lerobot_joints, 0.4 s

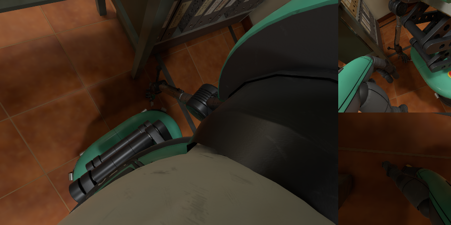R joints 23 11 -11 38 29 -25 117, 329 -260 68, 45 51 -73, -47 -56 -68, 3, tips 69 88 87, 28 103 121, 5 109 129, -18 103 123, -46 111 97. L joints 84 119 -59 144 138 -70 -72, 309 260 683, -18 0 -98, 2 100 0, 49, tips 15 -15 124, 24 -79 125, 7 -79 125, -10 -40 66, -21 -39 59. Torso joints 5. Base. Head -40 62. Camera 246 -41 949, -14 -30 -94, -55 -77 33
{"right_j1.pos": 23.2, "right_j2.pos": 11.1, "right_j3.pos": -11.2, "right_j4.pos": 37.6, "right_j5.pos": 29.3, "right_j6.pos": -25.4, "right_j7.pos": 117.2, "right_grip.pos": 3, "right_thumb_x.pos": 68.8, "right_thumb_y.pos": 87.9, "right_thumb_z.pos": 87.0, "right_index_x.pos": 28.5, "right_index_y.pos": 103.3, "right_index_z.pos": 121.2, "right_middle_x.pos": 5.2, "right_middle_y.pos": 108.7, "right_middle_z.pos": 128.8, "right_ring_x.pos": -17.5, "right_ring_y.pos": 103.0, "right_ring_z.pos": 122.9, "right_little_x.pos": -45.7, "right_little_y.pos": 110.6, "right_little_z.pos": 96.5, "left_j1.pos": 83.5, "left_j2.pos": 119.0, "left_j3.pos": -59.0, "left_j4.pos": 143.7, "left_j5.pos": 138.0, "left_j6.pos": -69.5, "left_j7.pos": -71.7, "left_grip.pos": 51, "left_thumb_x.pos": 14.9, "left_thumb_y.pos": -14.7, "left_thumb_z.pos": 123.9, "left_index_x.pos": 24.0, "left_index_y.pos": -78.8, "left_index_z.pos": 125.1, "left_middle_x.pos": 6.7, "left_middle_y.pos": -79.2, "left_middle_z.pos": 125.2, "left_ring_x.pos": -9.9, "left_ring_y.pos": -39.8, "left_ring_z.pos": 66.0, "left_little_x.pos": -21.4, "left_little_y.pos": -39.0, "left_little_z.pos": 59.3, "t1.pos": 5.4, "forward.pos": 0.0, "left.pos": 0.0, "turn_left.pos": 0.0, "pan.pos": -40.1, "tilt.pos": 61.9}

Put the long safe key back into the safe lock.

{"right_j1.pos": 27.2, "right_j2.pos": 10.1, "right_j3.pos": -11.7, "right_j4.pos": 29.9, "right_j5.pos": 33.2, "right_j6.pos": -22.2, "right_j7.pos": 112.6, "right_grip.pos": 0, "right_thumb_x.pos": 68.4, "right_thumb_y.pos": 88.4, "right_thumb_z.pos": 86.5, "right_index_x.pos": 27.3, "right_index_y.pos": 93.8, "right_index_z.pos": 122.6, "right_middle_x.pos": 5.2, "right_middle_y.pos": 98.4, "right_middle_z.pos": 129.7, "right_ring_x.pos": -16.0, "right_ring_y.pos": 93.7, "right_ring_z.pos": 123.8, "right_little_x.pos": -44.6, "right_little_y.pos": 105.9, "right_little_z.pos": 98.7, "left_j1.pos": 83.5, "left_j2.pos": 118.9, "left_j3.pos": -59.0, "left_j4.pos": 143.7, "left_j5.pos": 138.0, "left_j6.pos": -69.5, "left_j7.pos": -71.7, "left_grip.pos": 51, "left_thumb_x.pos": 15.0, "left_thumb_y.pos": -15.2, "left_thumb_z.pos": 123.9, "left_index_x.pos": 24.0, "left_index_y.pos": -79.0, "left_index_z.pos": 125.1, "left_middle_x.pos": 6.6, "left_middle_y.pos": -79.3, "left_middle_z.pos": 125.2, "left_ring_x.pos": -9.6, "left_ring_y.pos": -40.4, "left_ring_z.pos": 65.2, "left_little_x.pos": -21.4, "left_little_y.pos": -39.0, "left_little_z.pos": 59.4, "t1.pos": 5.4, "forward.pos": -0.1, "left.pos": 0.1, "turn_left.pos": 0.0, "pan.pos": -40.2, "tilt.pos": 61.9}
